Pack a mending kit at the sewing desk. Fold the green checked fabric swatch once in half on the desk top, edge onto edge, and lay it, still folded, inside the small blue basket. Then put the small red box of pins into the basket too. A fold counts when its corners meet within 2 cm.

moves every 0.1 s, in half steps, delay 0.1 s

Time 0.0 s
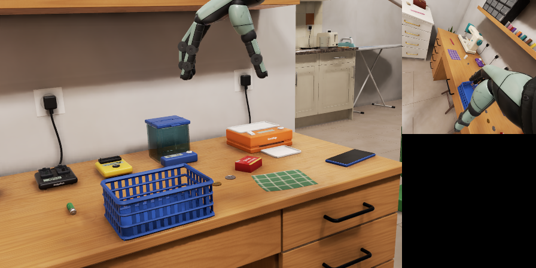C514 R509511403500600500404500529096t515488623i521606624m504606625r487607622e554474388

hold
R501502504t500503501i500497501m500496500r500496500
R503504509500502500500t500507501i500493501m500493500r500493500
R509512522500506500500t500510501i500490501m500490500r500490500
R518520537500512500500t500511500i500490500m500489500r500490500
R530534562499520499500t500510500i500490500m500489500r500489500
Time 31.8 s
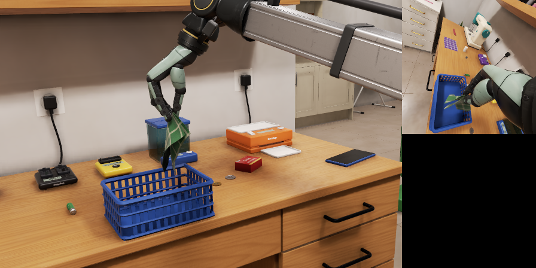C514 R484535452507600499400507507000t514540625i522552626m504547625r487547622e526491438

hold
hold
hold
hold
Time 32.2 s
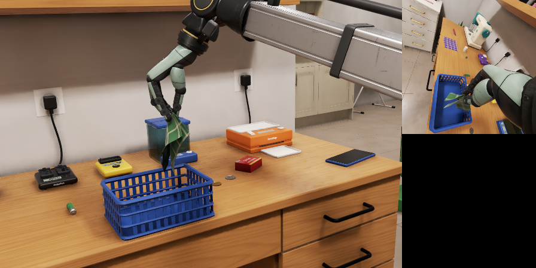C514 R484535452507600499400507507000t514540625i522552626m504547625r487547622e526491438

hold
hold
hold
hold
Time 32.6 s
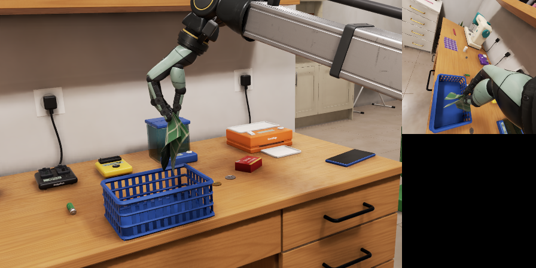C514 R484535452507600499400507507000t514540625i522552626m504547625r487547622e526491438

hold
hold
hold
hold
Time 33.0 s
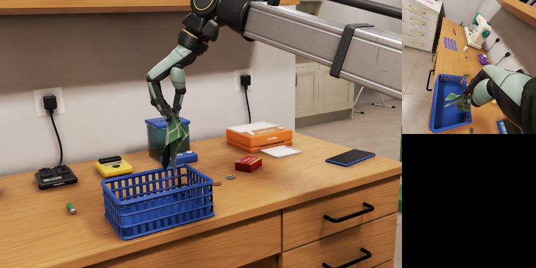C514 R484535452507600499400507507000t514540625i522552626m504547625r487547622e526491438

hold
hold
hold
hold
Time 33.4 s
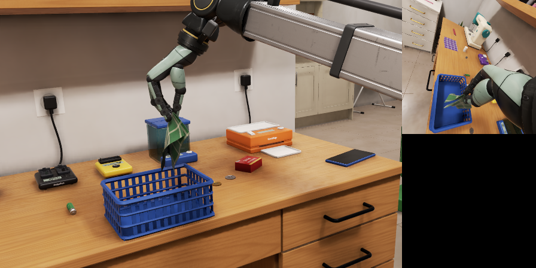C514 R484535452507600499400507507000t514540625i522552626m504547625r487547622e526491438

hold
hold
hold
hold
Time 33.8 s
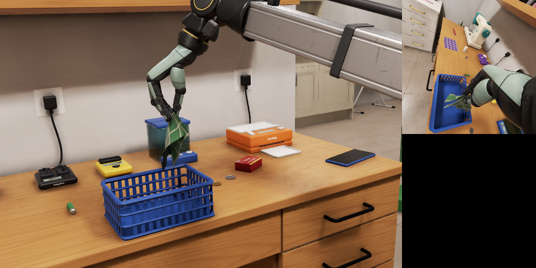C514 R484535452507600499400507507000t514540625i522552626m504547625r487547622e526491438

hold
hold
hold
hold
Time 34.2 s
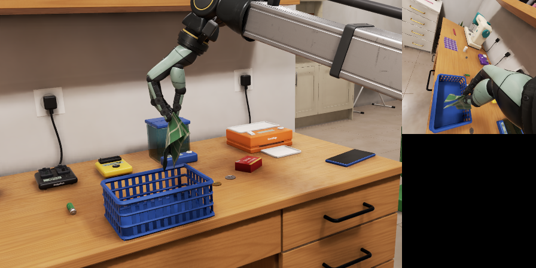C514 R484535452507600499400507507000t514540625i522552626m504547625r487547622e526491438

hold
hold
hold
hold
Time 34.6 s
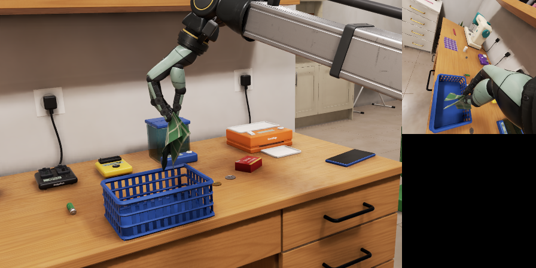C514 R484535452507600499400507507000t514540625i522552626m504547625r487547622e526491438

hold
hold
hold
hold
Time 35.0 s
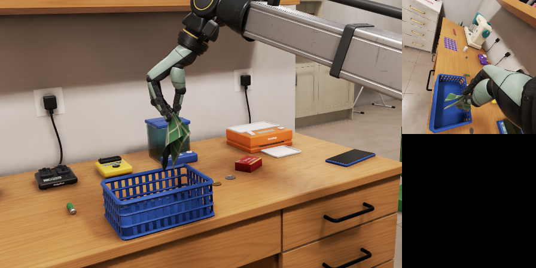C514 R484535452507600499400507507000t514540625i522552626m504547625r487547622e526491438

hold
hold
hold
hold
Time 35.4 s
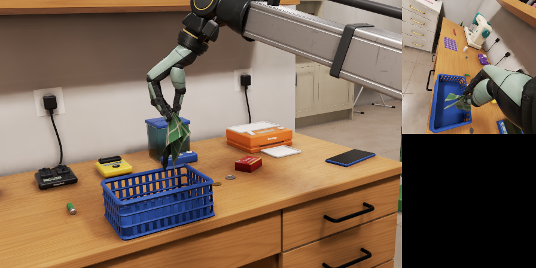C514 R484535452507600499400507507000t514540625i522552626m504547625r487547622e526491438

R501514499500500494500
R506532497499498490500
R510554496499498484500
R513564496499496482500
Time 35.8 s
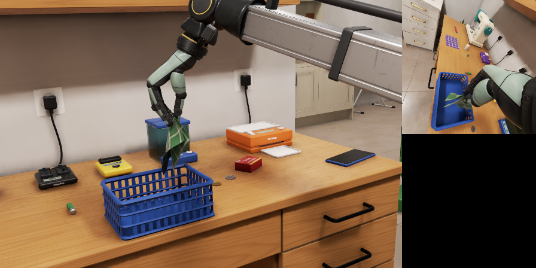C514 R485539451511599499401511506000t514540625i522552626m504547625r487547622e525492438

R511564498499498476500
R507558499500498473500
R499552501501500472500
R489548502501500472500
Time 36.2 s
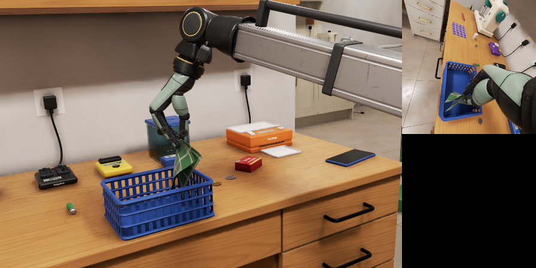C514 R488551451525597499403525505000t514540625i522552626m504547625r487547622e521500438

R476542506502498476500
R467536509504498480500
R463536507505496482500
R462536506506498483500
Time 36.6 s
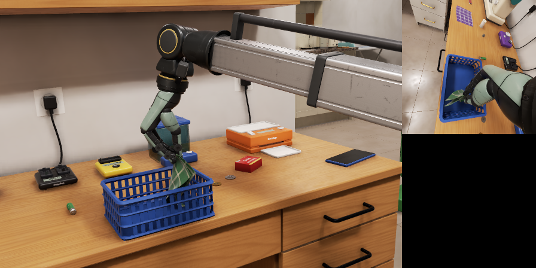C514 R484559452539592501408539505000t514540625i522552626m504547625r487547622e510505439

R463540501506498492500
R463546496506498500500
R465548492507496507500
R466550490508496509500
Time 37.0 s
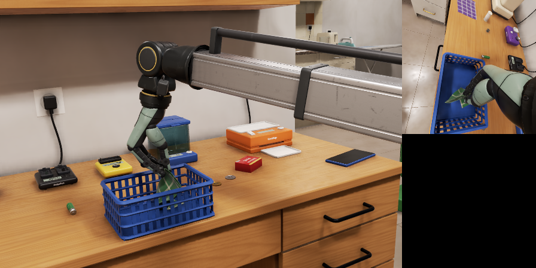C514 R477566452544590505410544505000t514540625i522552626m504547625r487547622e501511438

R466552490508496509500
R468550489507498510500
R472544490505498514500
R479534492503498521500
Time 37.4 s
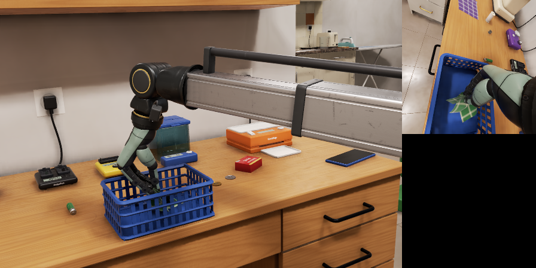C514 R471576451538592510408538505000t514540625i522552626m504547625r487547622e498520435

R482526492505500526500
R485524492505500528500
R485522492503500527500
R487520495503500524500
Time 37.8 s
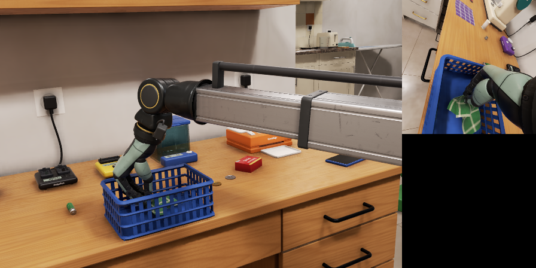C514 R467581449524596512403523505000t514540625i522552626m504547625r487547622e501527432

R492514497501500516500
hold
hold
R500498500
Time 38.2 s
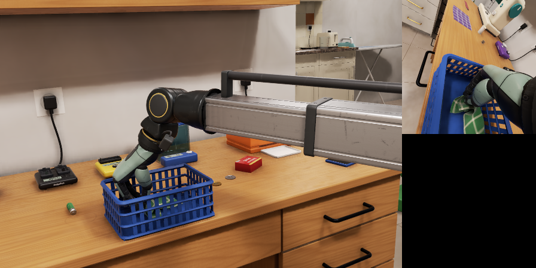C514 R465584449515598513401514505000t514540625i522552626m504547625r487547622e505531430

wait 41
R496494496496510507500
R493490493491522514500
R490486490488530519500
R490484490487532521500
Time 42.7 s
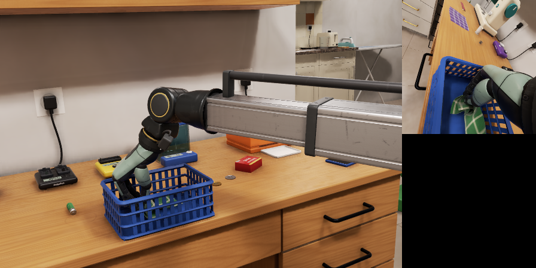C514 R464583448512599510401511510000t514540625i522552626m504547625r487547622e506531430

R491486487487534521500
R492486488487534521500
R490492490489534521500
R489496494489532521500
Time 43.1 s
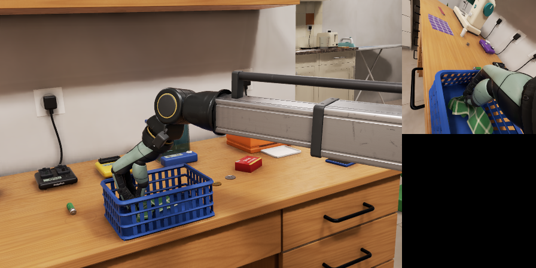C514 R462581445500600500405500531000t514540625i522552626m504547625r487547622e510531426

R489504497491530519500
R490510501494526520500
R491514503497522517500
R491516503497520517500
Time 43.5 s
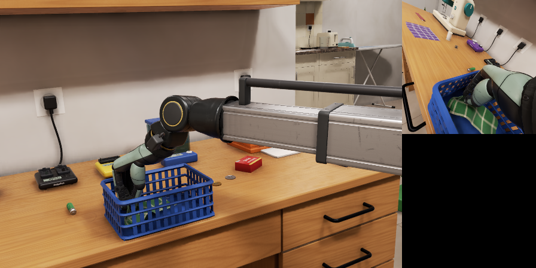C514 R460581445487599495413491549000t514540625i522552626m504547625r487547622e513534423

R491516503497520514500
R493514501497518514500
R496508501498512510500
R499504501
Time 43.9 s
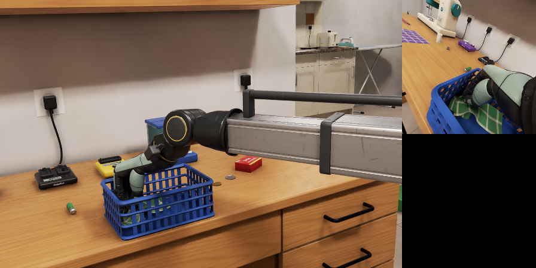C514 R458584445477597495421484560000t514540625i522552626m504547625r487547622e514539420

hold
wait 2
Rt502509497
Rt502505498i499495498m500502500r500504500
Rt502498500i499503500m500509501r500508500
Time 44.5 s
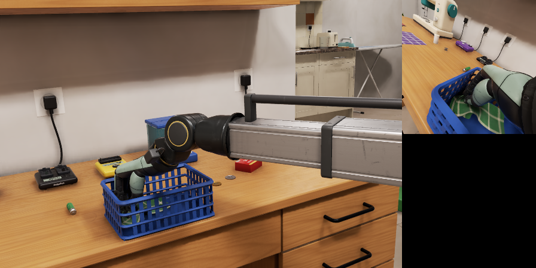C514 R458584445475597496423483562000t514540625i522552626m504547625r487547622e515541420

Rt502494500i499510500m500510501r500512500
Rt502493500m500511500r500508500
Rr500507500
Rt500497500i500502500r500504500
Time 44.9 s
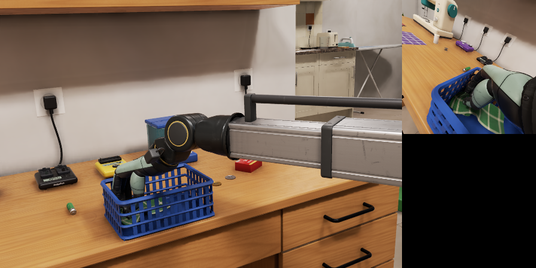C514 R458584445475597496423483562010t515534624i521560626m504559625r487558621e515541420

hold
R500498500m500501500r500502500
R500496503t500496500i500503499m500504500r500504500
R501490507501500499500t500499500i500501500m500501501r500501500
R501476510502502493500t500496500i500504500m500504500r500504500
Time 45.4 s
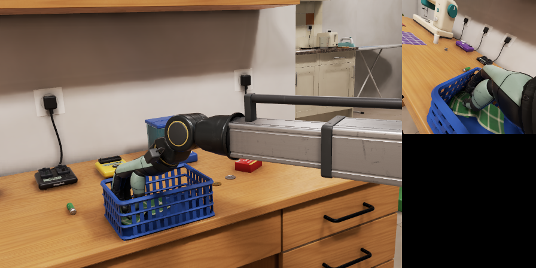C514 R458584445475597496423483561015t515532624i521562626m504562625r487562621e515540420

R502462511502502487500t500499500i500501500m500501500r500502500
R504450513501502480500t500495500i500504500m500505500r500505500
R509442516498500477500t500495500i500505500m500505500r500505500
R518432522497496473500
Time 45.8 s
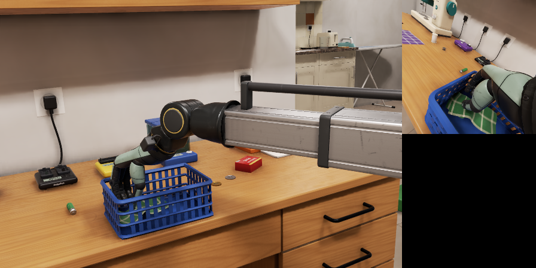C514 R458578447481598497423487562021t515529624i521565625m504565625r487566621e512534421

R526424525495494469500
R529420528494494467500
R527426526494494470500
R522444521495496477500
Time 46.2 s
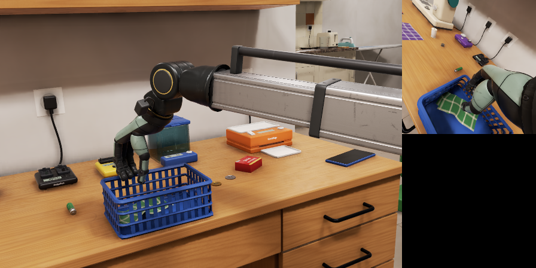C514 R463566451499600494420503560030t515525624i521569626m504569625r487570621e508518427

R515464513496496484500
R505480506
hold
R500498500
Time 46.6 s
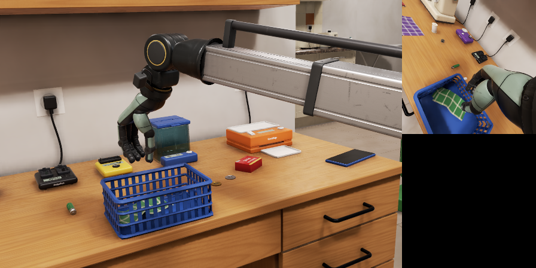C514 R467557454511599492420513558030t515525624i521569626m504569625r487570621e506508431

R500500500501500499500
hold
hold
R504500504t500499500i500501500m500501500r500501500
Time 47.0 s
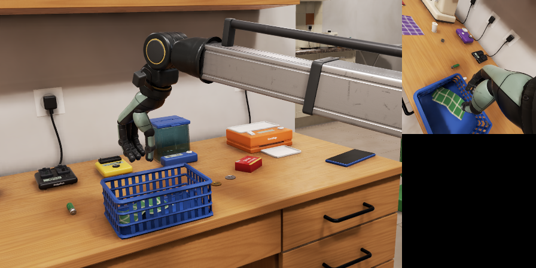C514 R467557454511599492420514558030t515525624i521569626m504569625r487570621e505508431

R510500510t500495500i500504500m500504500r500504500
R525500526t500492500i500508500m500508500r500508500
R541498544501498501500t500489500i500510500m500510500r500510500
R561498566501498504500t500489500i500511500m500511500r500511500
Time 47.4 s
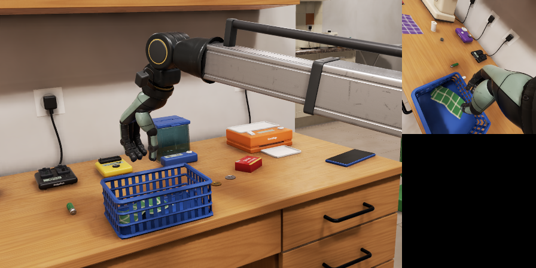C514 R468557456511599492420514558037t515521624i521573626m504573625r487574621e507508433

R575498581501498504500t500489500i500511500m500511500r500511500
R583500589501498504500t500489500i500511500m500511500r500511500
R584500591503496503500t500491500i500509500m500509500r500509500
R586500592503496503500
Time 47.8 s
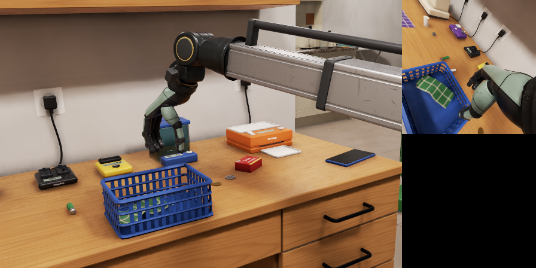C514 R481557470509599493419511557065t515507625i521587626m504587625r487588622e519509444

R586498592503498503500
R586498592503498503500
R586498589503498503500
R586500589503496503500
